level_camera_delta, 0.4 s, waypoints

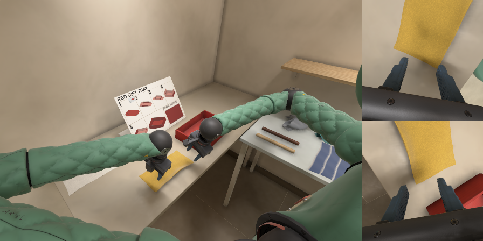R 75 614 594, -26 93 25, -59 -36 73, 50. L -93 614 479, -16 97 16, 80 22 -56, 50. Base. Camera 701, 2 58 82, 100 -3 0

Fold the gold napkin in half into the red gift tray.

R487503486487547517504 L488505532497448491504 B500500500
